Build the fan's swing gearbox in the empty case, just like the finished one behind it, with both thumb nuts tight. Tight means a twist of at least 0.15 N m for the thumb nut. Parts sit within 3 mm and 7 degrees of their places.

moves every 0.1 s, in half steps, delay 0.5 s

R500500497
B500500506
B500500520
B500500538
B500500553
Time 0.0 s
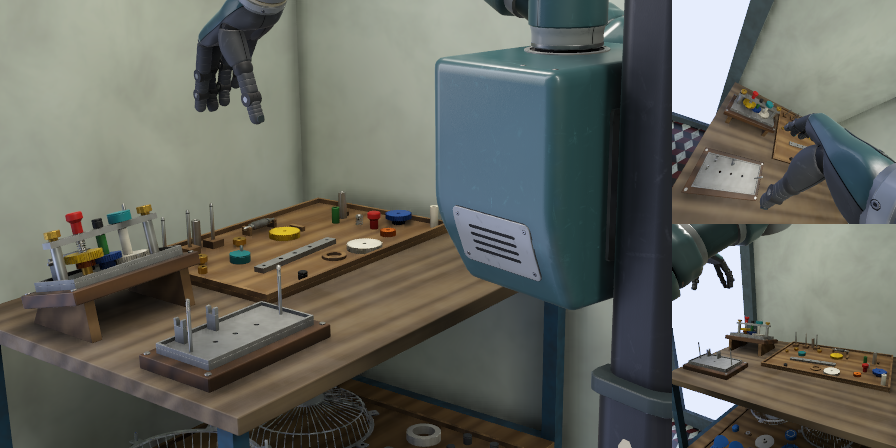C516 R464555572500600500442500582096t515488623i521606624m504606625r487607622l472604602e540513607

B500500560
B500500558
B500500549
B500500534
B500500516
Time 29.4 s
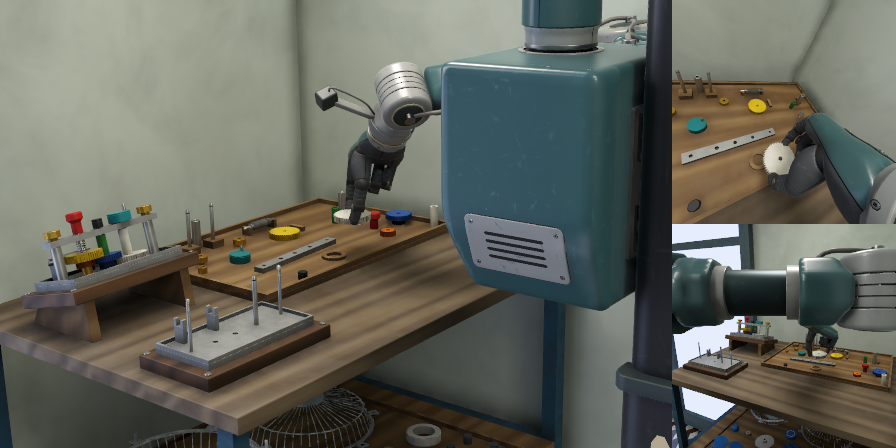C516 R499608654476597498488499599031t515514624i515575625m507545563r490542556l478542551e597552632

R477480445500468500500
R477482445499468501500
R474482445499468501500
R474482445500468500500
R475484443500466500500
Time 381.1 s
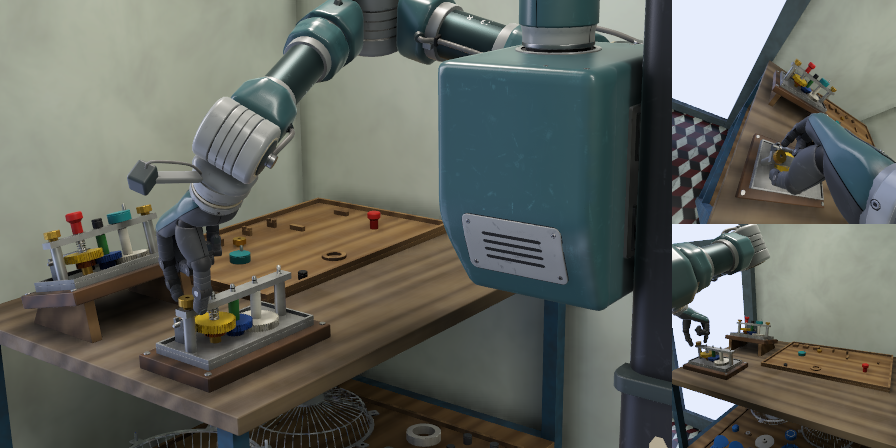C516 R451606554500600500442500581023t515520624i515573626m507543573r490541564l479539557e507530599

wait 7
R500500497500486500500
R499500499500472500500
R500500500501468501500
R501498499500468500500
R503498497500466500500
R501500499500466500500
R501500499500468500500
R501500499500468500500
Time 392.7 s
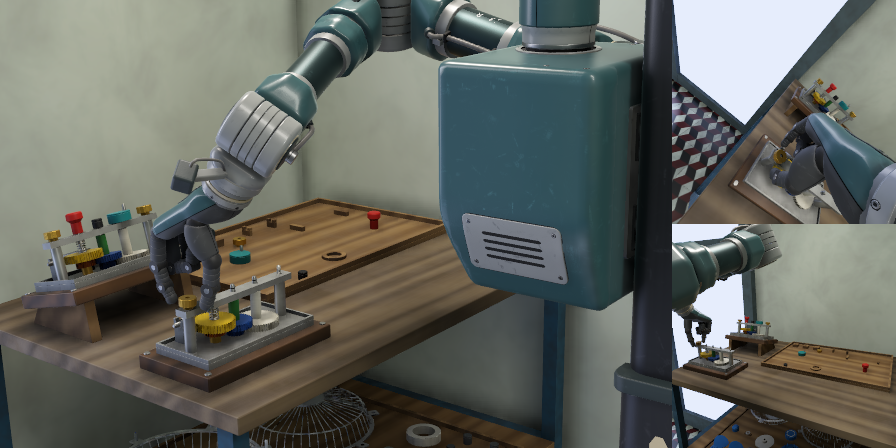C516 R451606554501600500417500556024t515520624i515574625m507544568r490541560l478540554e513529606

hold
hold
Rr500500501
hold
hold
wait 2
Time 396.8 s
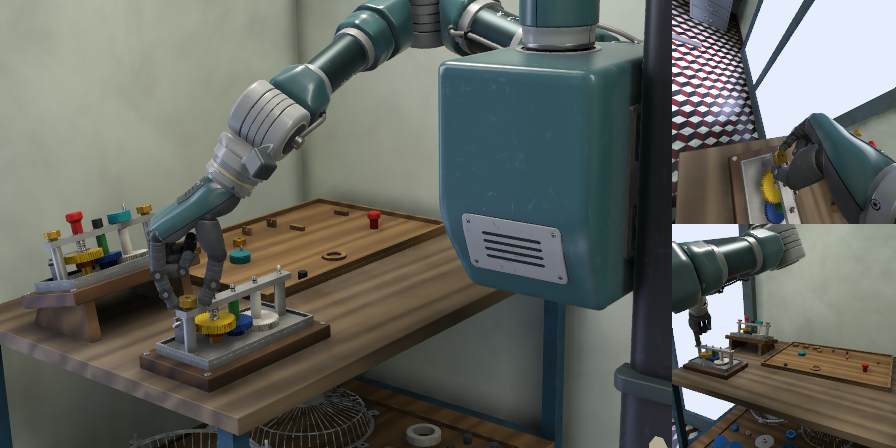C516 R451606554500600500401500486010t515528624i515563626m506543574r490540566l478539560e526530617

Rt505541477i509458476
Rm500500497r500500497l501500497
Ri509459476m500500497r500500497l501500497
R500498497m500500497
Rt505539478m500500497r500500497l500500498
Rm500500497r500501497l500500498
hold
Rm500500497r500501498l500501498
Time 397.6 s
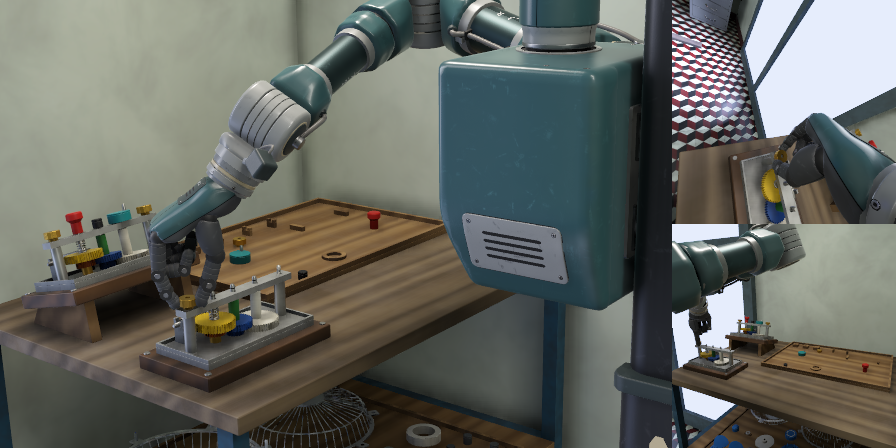C516 R451606554500600500401500486004t516534624i515562625m506544571r490540563l479539557e526530618

hold
Rm500500497r500501498
hold
Rm500501498l500501499
Rr499501499
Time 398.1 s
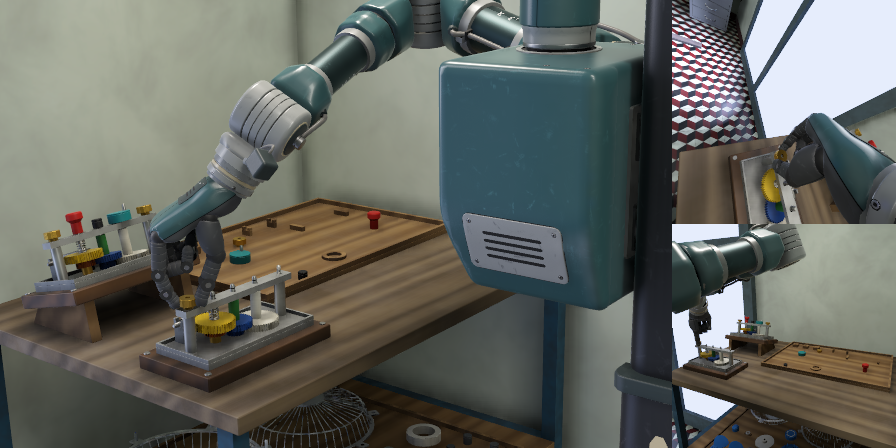C516 R451606554500600500401500486004t516534624i515562625m506544566r490541558l479539553e526530618

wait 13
R501498499500502500500
R501498499500504500500
R500500497500506500500
R500498497500508500500
R500498497500508500500
R500500497501508499500
R500498497501508499500
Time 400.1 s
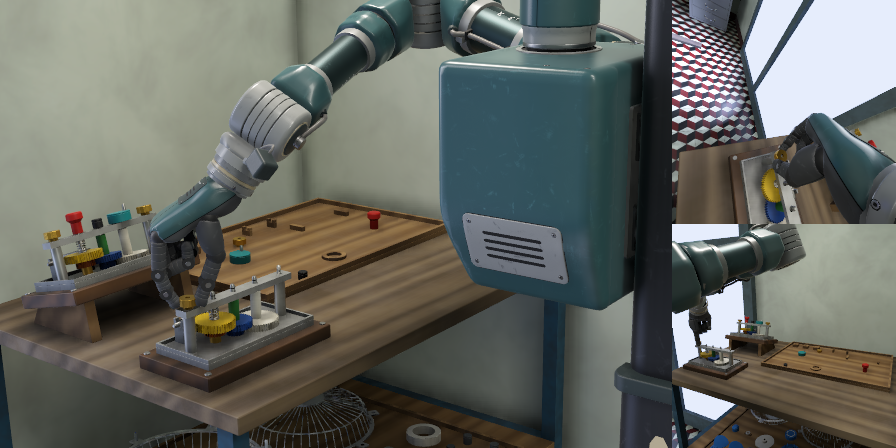C516 R451606554500600500401500487005t516534624i515562625m506545563r490542556l478541551e526530618

R500498497500508500500
R501498499501508501500
R501498499501508501500
R500498497500508500500
R500498497501508499500
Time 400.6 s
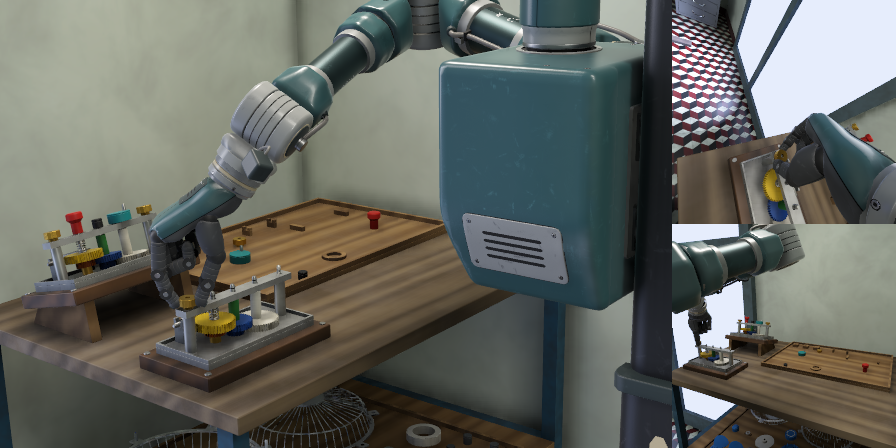C516 R451606554500600500400500493005t515534624i515562625m506545563r490542556l478541551e525530617

R500498497501508499500
R501498499500508500500
R500498500500508500500
R500498500500508500500t509539478r500501500l500501500
R500498500500508500500
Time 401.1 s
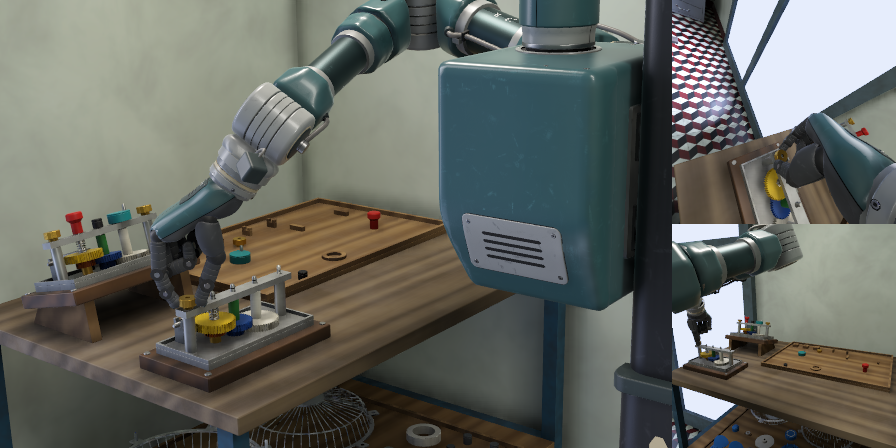C516 R451606554500600500400500501004t514534623i516562625m506545563r490542556l478541551e524531616

R500500500500508500500
R501498499500508500500
R501498499501508499500
R500500500501508499500
R500498500501508501500t511539478
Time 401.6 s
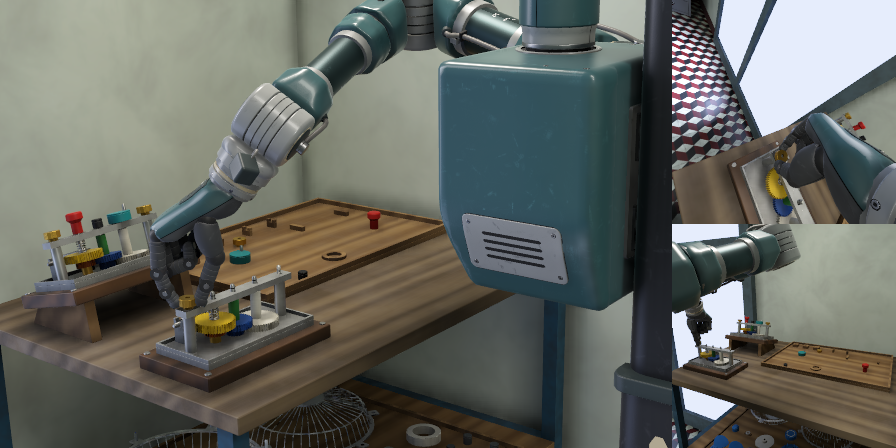C516 R451606554500600500400500508004t513534623i516562625m506545563r490542556l478541551e523531616

hold
R500500500501504499500
hold
R501498499500504500500
Rt512540477
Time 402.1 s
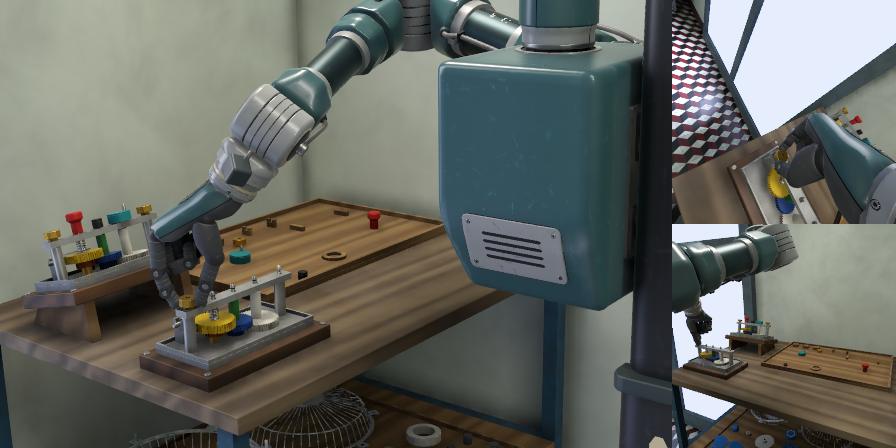C516 R451606554500600500401500515004t512534623i516562625m506545563r490543556l478542551e521531615

R500500500500504500500
hold
R501498499501504499500
hold
R501500499500504500500
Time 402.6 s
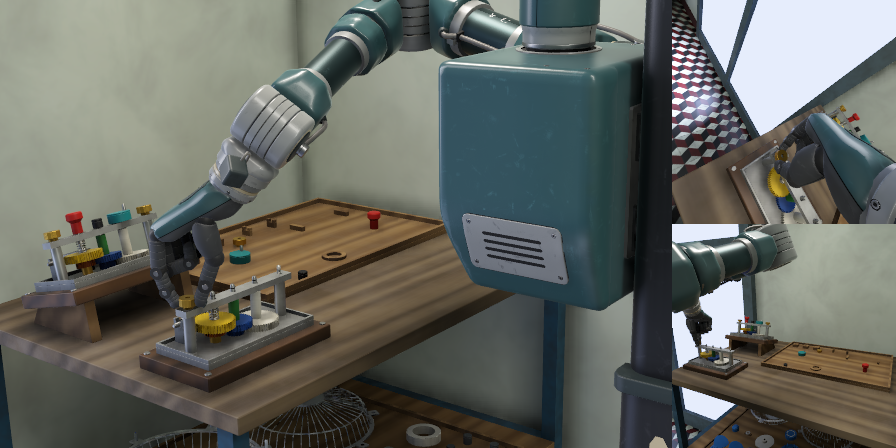C516 R451606554500600500402500518004t513534623i516562625m506545563r490543556l478542551e521531614

R501498499
R501498499500504500500
hold
hold
R500498497501504499500
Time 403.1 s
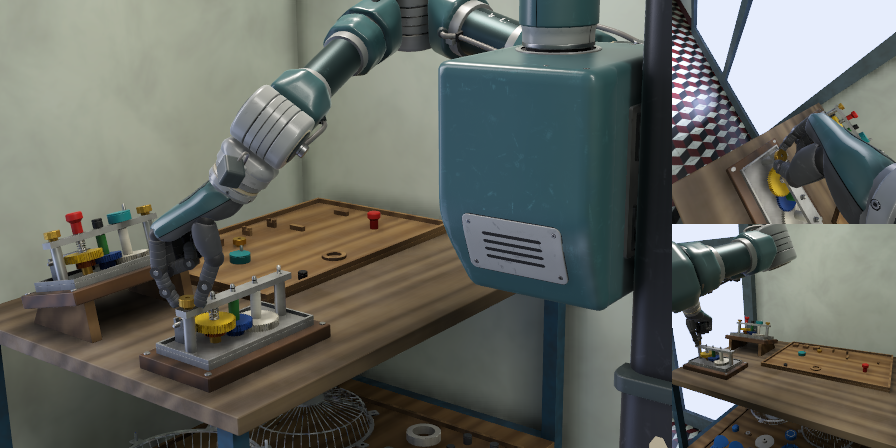C516 R451606554500600500402500520005t515534624i516562625m506545563r490543556l478542551e520530614

hold
R501498499500504500500t512540477i509460477
hold
hold
hold
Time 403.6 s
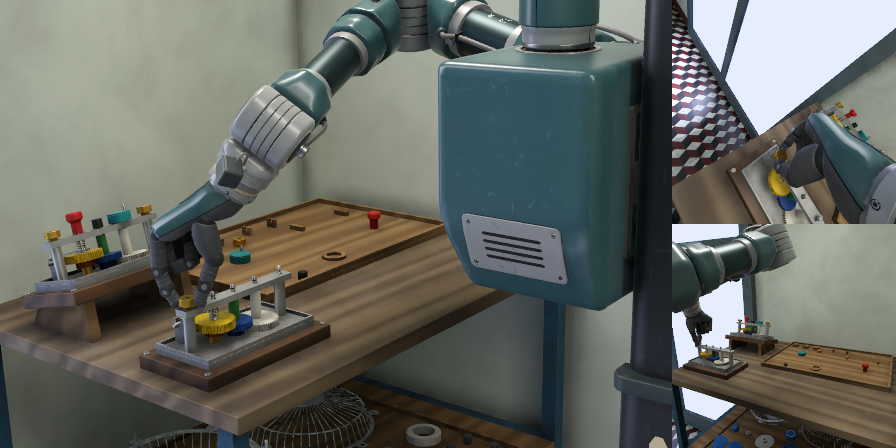C516 R451606554500600500402500522004t515534624i516562625m506545563r490543556l478542551e520531614

hold
Rt505531485i506468485
Rt502511497i502488497
Rt500499500i500501500
Rt500499500
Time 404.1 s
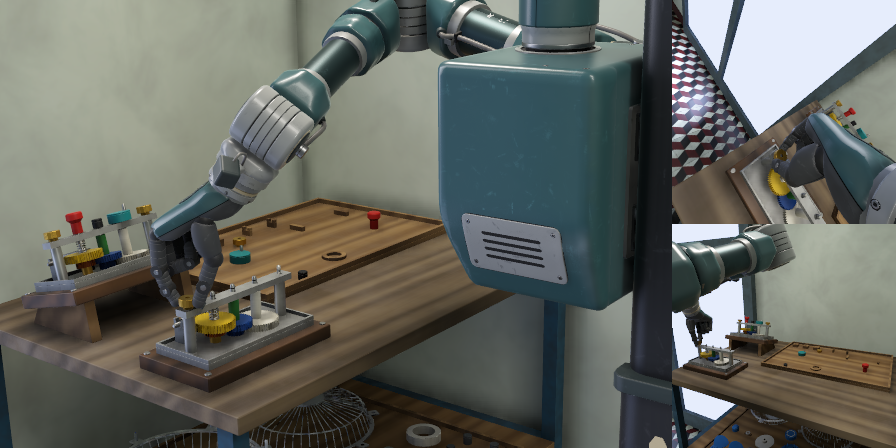C516 R451606554500600500403500524005t518534624i515562625m506545563r490543556l478542551e520531613

Rt501498499i500501499
R500500497t501498500i500501500
Rt500493500i500505500m500500502r500499501l500499501
Rt498489501i500511500m500499505r500498504l500500503
Rt497490501i500509500m500498507r500499504l500499504
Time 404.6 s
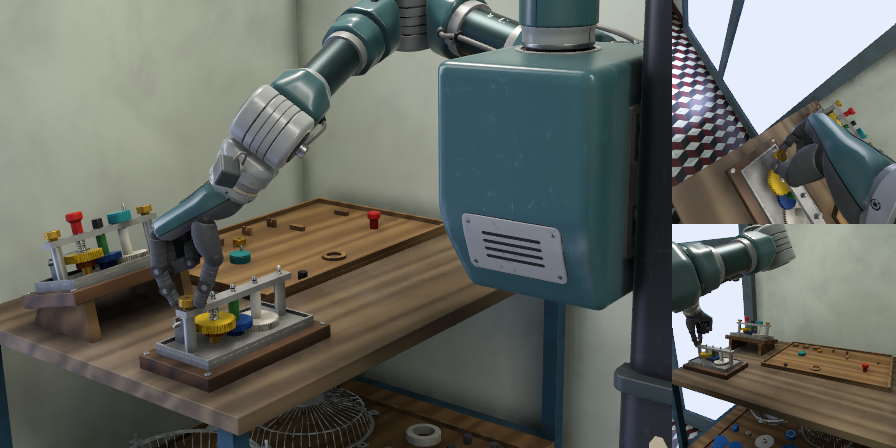C516 R451606554500600500403500524007t518533624i515564626m506545563r490543556l478542551e520530613

Rt497494500i500504500m500499508r500499507l501498506
Ri500499500m500500506
Rm500500504r500499505l500499502
Rm500500502r500500502l500500502
Rr500500502
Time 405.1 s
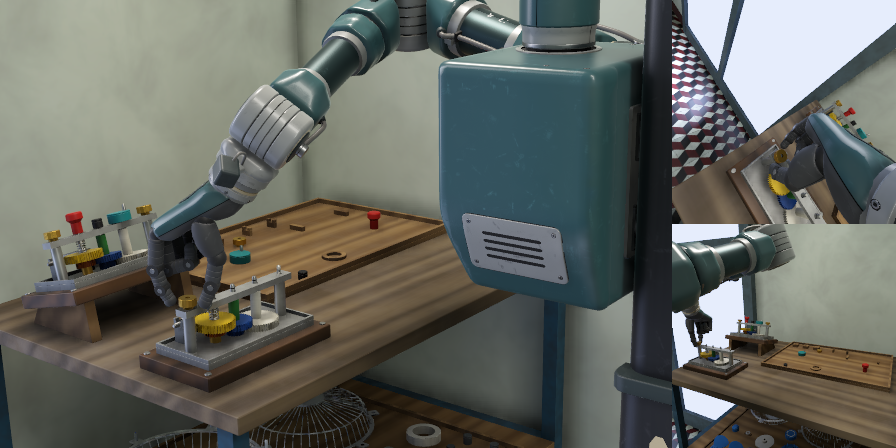C516 R451606554500600500403500525019t518524624i515572625m506544566r490541558l478542553e520530613

hold
hold
Rl501499501
hold
hold
hold
